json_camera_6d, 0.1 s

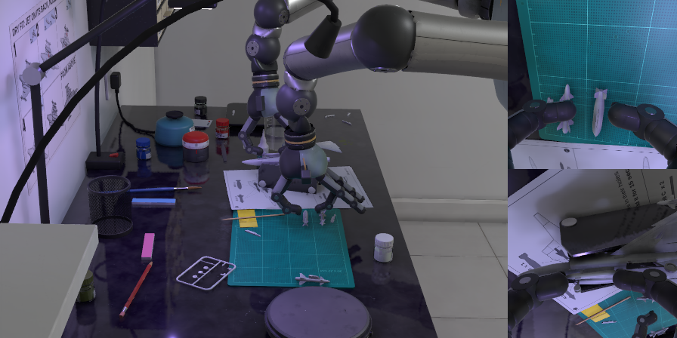R 39 -31 1695, 8 99 11, 94 -4 -33, 34, tips 0 -28 129, 23 89 139, 0 24 130, -23 88 140. L 107 86 1514, 12 91 40, -99 9 10, 24, tips 0 22 129, 23 -102 129, 0 -20 131, -23 -102 129. Base. Camera 1476, 1 -91 -41
{"right": {"position": [0.039, -0.031, 1.695], "rotation": [0.322, -0.128, 0.938, 0.943, -0.043, -0.330], "gripper": 0.034, "thumb": [0.000, -0.028, 0.129], "index": [0.023, 0.089, 0.139], "middle": [0.000, 0.024, 0.130], "ring": [-0.023, 0.088, 0.140]}, "left": {"position": [0.107, 0.086, 1.514], "rotation": [-0.059, 0.407, -0.912, -0.990, 0.090, 0.105], "gripper": 0.024, "thumb": [0.000, 0.022, 0.129], "index": [0.023, -0.102, 0.129], "middle": [0.000, -0.020, 0.131], "ring": [-0.023, -0.102, 0.129]}, "base": [0.000, 0.000, 0.000]}

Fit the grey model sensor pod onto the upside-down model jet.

{"right": {"position": [0.039, -0.031, 1.695], "rotation": [0.317, -0.127, 0.940, 0.946, -0.023, -0.322], "gripper": 0.019, "thumb": [0.000, -0.026, 0.128], "index": [0.023, 0.089, 0.139], "middle": [0.000, 0.020, 0.129], "ring": [-0.023, 0.088, 0.140]}, "left": {"position": [0.107, 0.086, 1.514], "rotation": [-0.059, 0.406, -0.912, -0.990, 0.090, 0.105], "gripper": 0.025, "thumb": [0.000, 0.022, 0.129], "index": [0.023, -0.102, 0.130], "middle": [0.000, -0.020, 0.130], "ring": [-0.023, -0.102, 0.129]}, "base": [0.000, 0.000, 0.000]}
